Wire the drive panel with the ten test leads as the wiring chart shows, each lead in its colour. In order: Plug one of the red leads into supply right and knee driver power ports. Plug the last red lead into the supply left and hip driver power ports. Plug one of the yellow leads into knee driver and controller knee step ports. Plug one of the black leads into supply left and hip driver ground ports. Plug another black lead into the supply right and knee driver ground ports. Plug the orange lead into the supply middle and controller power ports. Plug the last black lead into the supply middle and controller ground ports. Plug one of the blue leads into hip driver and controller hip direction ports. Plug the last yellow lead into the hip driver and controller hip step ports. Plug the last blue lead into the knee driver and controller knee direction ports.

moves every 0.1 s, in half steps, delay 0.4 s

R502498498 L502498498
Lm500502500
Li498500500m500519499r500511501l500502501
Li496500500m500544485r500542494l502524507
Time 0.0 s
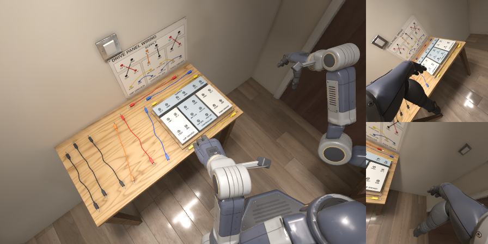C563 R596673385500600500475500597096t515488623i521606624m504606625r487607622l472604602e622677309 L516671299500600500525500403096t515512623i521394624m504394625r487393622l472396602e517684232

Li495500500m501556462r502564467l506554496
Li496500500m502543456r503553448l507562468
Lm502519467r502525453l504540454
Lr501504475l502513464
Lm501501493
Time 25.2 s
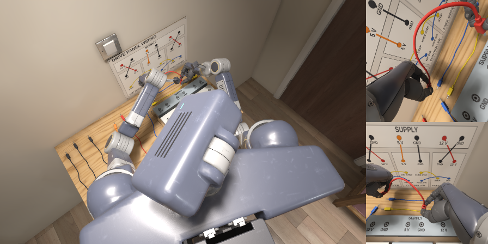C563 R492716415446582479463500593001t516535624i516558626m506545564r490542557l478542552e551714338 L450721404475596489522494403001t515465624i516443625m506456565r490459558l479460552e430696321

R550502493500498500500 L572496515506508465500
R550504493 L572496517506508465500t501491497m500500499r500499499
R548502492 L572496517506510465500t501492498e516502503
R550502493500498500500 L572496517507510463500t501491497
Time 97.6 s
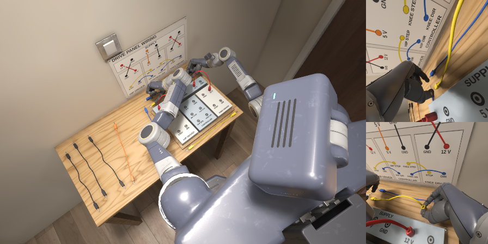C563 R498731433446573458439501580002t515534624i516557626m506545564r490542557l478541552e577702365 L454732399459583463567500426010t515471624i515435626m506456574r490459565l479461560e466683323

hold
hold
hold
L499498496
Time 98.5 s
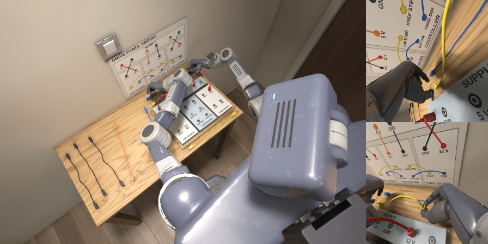C563 R498731433442568455439500579002t515534624i516557626m506545564r490542557l478541552e577701365 L454733399458583462567500426010t515471624i515435626m506456574r490459565l479461560e467683323

hold
hold
hold
hold
hold
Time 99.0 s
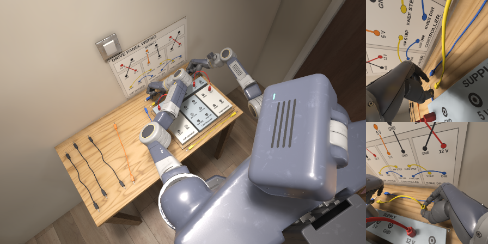C563 R498731433442568455439500579002t515534624i516557626m506545564r490542557l478541552e577701365 L453733399458583462567500426010t515471624i515435626m506456574r490459565l479461560e467683323

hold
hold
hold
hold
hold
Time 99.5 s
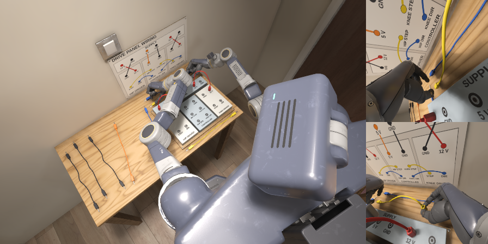C563 R498731433442568455439500579002t515534624i516557626m506545564r490542557l478541552e577701365 L453733399458583462567500426010t515471624i515435626m506456574r490459565l479461560e467683323

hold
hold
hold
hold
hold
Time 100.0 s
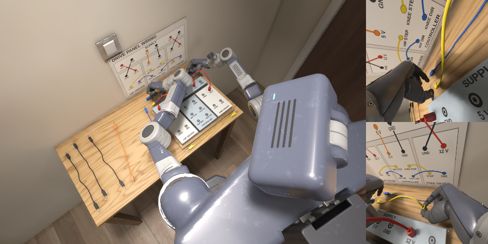C563 R498731433442568455439500579002t515534624i516557626m506545564r490542557l478541552e577701365 L453732399458583462567500426010t515471624i515435626m506456574r490459565l479461560e467683323

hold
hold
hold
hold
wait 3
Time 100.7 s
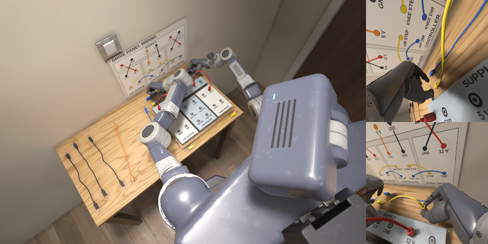C563 R498731433442568455439500579002t515534624i516557626m506545564r490542557l478541552e577701365 L453732399458583462567500426010t515471624i515435626m506456574r490459565l479461560e467683323

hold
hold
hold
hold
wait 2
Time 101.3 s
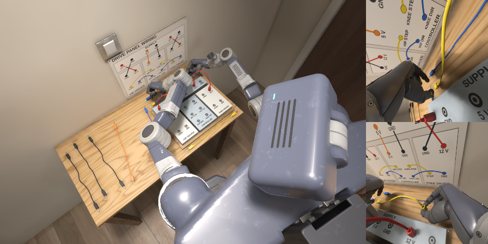C563 R498731433442568455439500579002t515534624i516557626m506545564r490542557l478541552e577701365 L453733399458583462567500426010t515471624i515435626m506456574r490459565l479461560e467683323

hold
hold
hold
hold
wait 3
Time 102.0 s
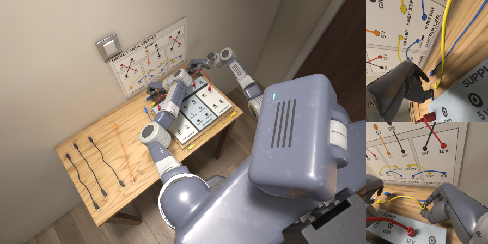C563 R498731433442568455439500579002t515534624i516557626m506545564r490542557l478541552e577701365 L453733399458583462567500426010t515471624i515435626m506456574r490459565l479461560e467683323

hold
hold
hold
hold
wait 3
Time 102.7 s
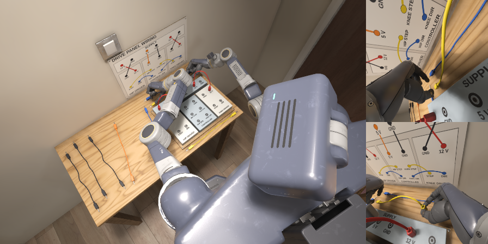C563 R498731433442568455439500579002t515534624i516557626m506545564r490542557l478541552e577701365 L453732399458583462567500426010t515471624i515435626m506456574r490459565l479461560e467683323

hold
Rt499508498r500501500
hold
hold
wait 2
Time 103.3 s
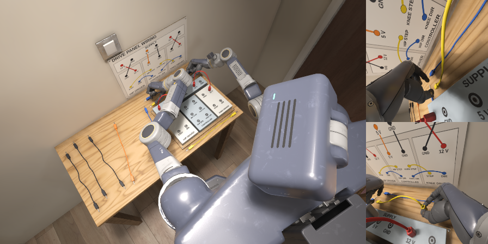C563 R498731433442568455439500579002t515534624i516557626m506545564r490542557l478541552e577701365 L453733399458583462567500426010t515471624i515435626m506456574r490459565l479461560e467683323

Rt502508498
hold
hold
hold
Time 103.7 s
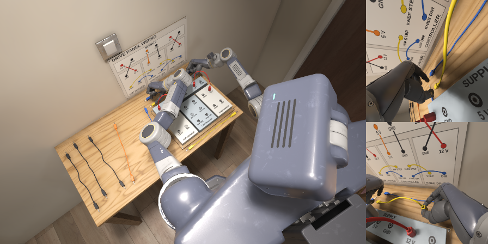C563 R498731433442568455439500579001t514535624i516557626m506545564r490543557l478541552e577701365 L453733399458583462567500426010t515471624i515435626m506456574r490459565l479461560e467683323

hold
hold
hold
hold
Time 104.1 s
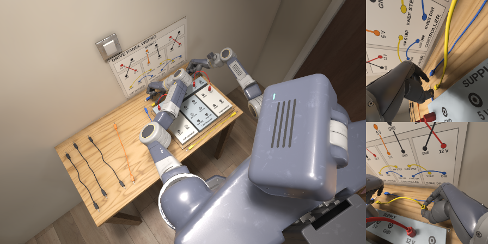C563 R498731433442568455439500579001t515535624i516557626m506545564r490543557l478541552e577701365 L453732399458583462567500426010t515471624i515435626m506456574r490459565l479461560e467683323

hold
hold
hold
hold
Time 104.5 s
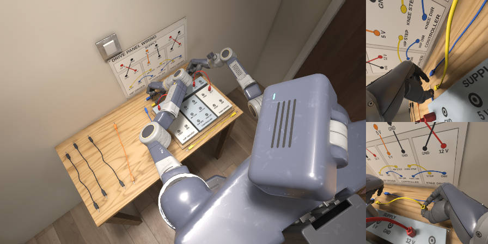C563 R498731433442568455439500579001t515535624i516557626m506545564r490543557l478541552e577701365 L453733399458583462567500426010t515471624i515435626m506456574r490459565l479461560e467683323

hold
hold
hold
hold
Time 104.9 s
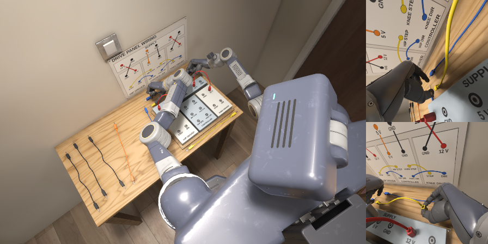C563 R498731433442568455439500579001t515535624i516557626m506545564r490543557l478541552e577701365 L453733399458583462567500426010t515471624i515435626m506456574r490459565l479461560e467683323

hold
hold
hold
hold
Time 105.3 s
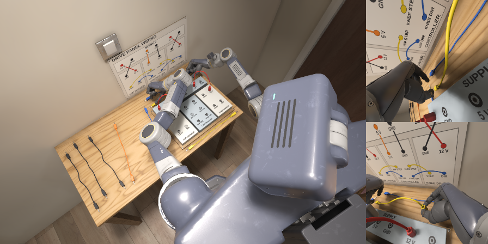C563 R498731433442568455439500579001t515535624i516557626m506545564r490543557l478541552e577701365 L453733399458583462567500426010t515471624i515435626m506456574r490459565l479461560e467683323

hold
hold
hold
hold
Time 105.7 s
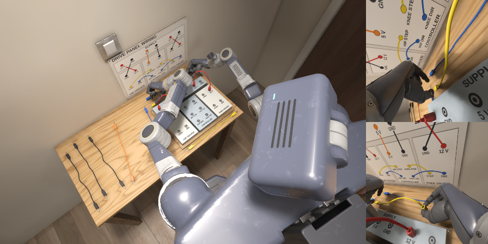C563 R498731433442568455439500579001t515535624i516557626m506545564r490543557l478541552e577701365 L453732399458583462567500426010t515471624i515435626m506456574r490459565l479461560e467683323

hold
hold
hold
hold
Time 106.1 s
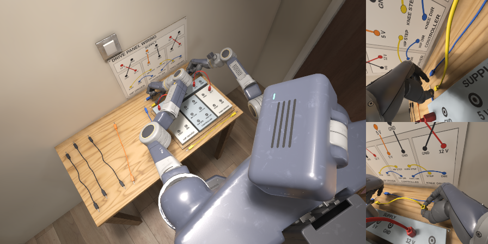C563 R498731433442568455439500579001t515535624i516557626m506545564r490543557l478541552e577701365 L453733399458583462567500426010t515471624i515435626m506456574r490459565l479461560e467683323

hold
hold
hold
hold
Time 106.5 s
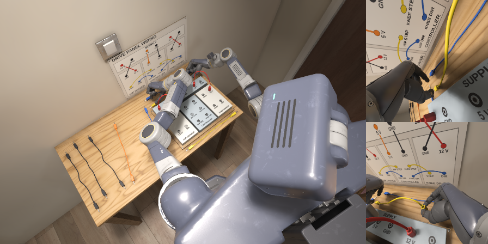C563 R498731433442568455439500579001t515535624i516557626m506545564r490543557l478541552e577701365 L453733399458583462567500426010t515471624i515435626m506456574r490459565l479461560e467683323

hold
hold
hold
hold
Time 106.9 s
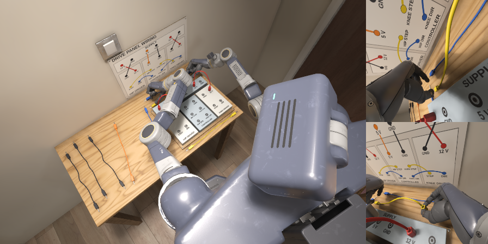C563 R498731433442568455439500579001t515535624i516557626m506545564r490543557l478541552e577701365 L453733399458583462567500426010t515471624i515435626m506456574r490459565l479461560e467683323

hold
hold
Rt502508497
hold
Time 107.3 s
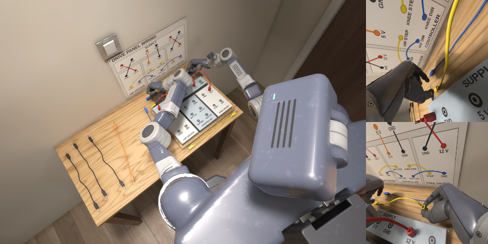C563 R498731433442568455439500579001t515535624i516557626m506545564r490543557l478541552e577701365 L453733399458583462567500426010t515471624i515435626m506456574r490459565l479461560e467683323

hold
hold
hold
hold
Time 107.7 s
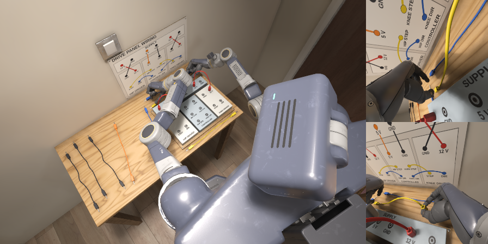C563 R498731433442568455439500579001t515535624i516557626m506545564r490543557l478541552e577701365 L453733399458583462567500426010t515471624i515435626m506456574r490459565l479461560e467683323

hold
hold
hold
hold
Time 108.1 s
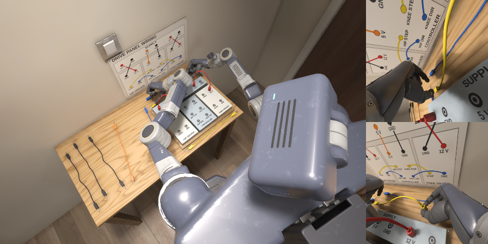C563 R498731433442568455439500579001t516535624i516557626m506545564r490543557l478541552e577701365 L453732399458583462567500426010t515471624i515435626m506456574r490459565l479461560e467683323

hold
hold
hold
Rt500507498
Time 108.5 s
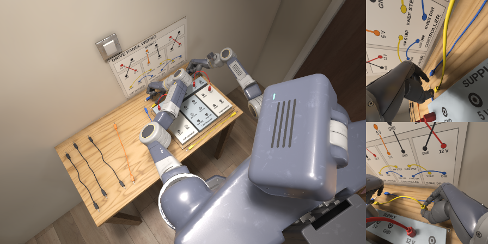C563 R498731433442568455439500579001t516535624i516557626m506545564r490543557l478541552e577701365 L453732399458583462567500426010t515471624i515435626m506456574r490459565l479461560e467683323

hold
hold
hold
L498506498
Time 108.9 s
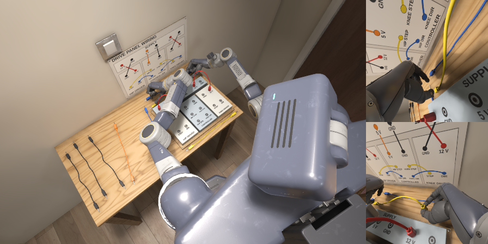C563 R498731433442568455439500579001t516535624i516557626m506545564r490543557l478541552e577701365 L453733399458583462567500426010t515471624i515435626m506456574r490459565l479461560e467683323

L497514495500498500500
L497522495
L499528496500498500500t500495500i501506500
L499524496
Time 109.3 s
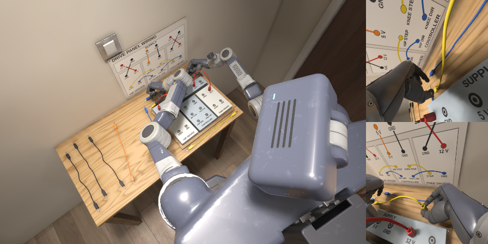C563 R498731433442568455439500579001t516535624i516557626m506545564r490543557l478541552e577701365 L453733399458583462567500426010t515471624i515435626m506456574r490459565l479461560e467683323

L500516498t500495500i501507500
Lt500501500i500507500
L501502496t500503500i500506500
Lt501496499i501505498
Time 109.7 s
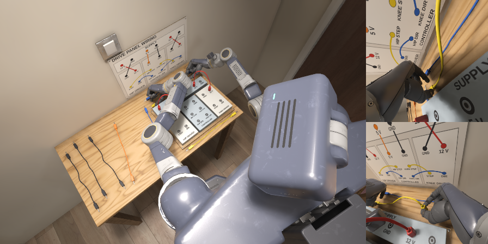C563 R498731433442568455439500579001t516535624i516557626m506545564r490543557l478541552e577701365 L453738398459583461568500427007t515469625i515438626m506456574r490459565l479461560e468685323

Lt501488497i502510496m500500498r500500498l500499498
Lt502480494i503516493m500500497r500500497l501500497
Lt501481494i503518493
R501494496 L500492498500500498500i503519492m500500497r500500497l501499497
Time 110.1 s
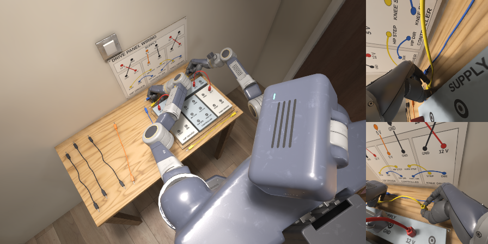C563 R498731433442568455439500579001t516535624i516557626m506545564r490543557l478541552e577701365 L453740398459583462568500427004t515469625i516443627m506456574r490459565l479461560e469685323

R499486496 L500482498i503518493m500500497r500500497l501500497
R497466493500498500500 L500456500503502492500t502485496i503516494m500500497
R495444491500496500500t499507498 L504432501507504485500t502490497i502511496m500500497r500499497l500500498
R492424488498494498500e502478521 L505412505512508478500t501492498i501509497m500500497l500500498
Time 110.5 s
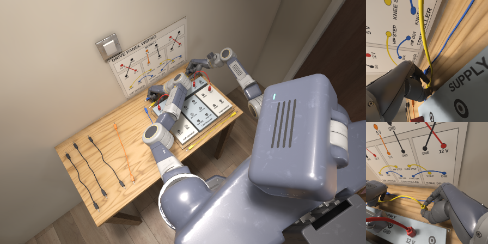C563 R498731433442568455439500579001t516535624i516557626m506545564r490543557l478541552e577701365 L453740398459583462568500427000t515465624i516444626m506456572r490459563l479461558e469685323

R488410486498494498500 L507400507513510472500m500500497r500499497e457472492
R486402485498494500500t500508498i502490497 L507394507513510470500t501490497i502511496m500500497l500499498e462464497
R486402485498492500500t501509498i502489496r500500499 L509394508513510470500t501488496i502512495m500500497r500499498e470464499
R491406482498492498500t501511497i502487495m500500499 L511398506513510470500t502486496i503514495
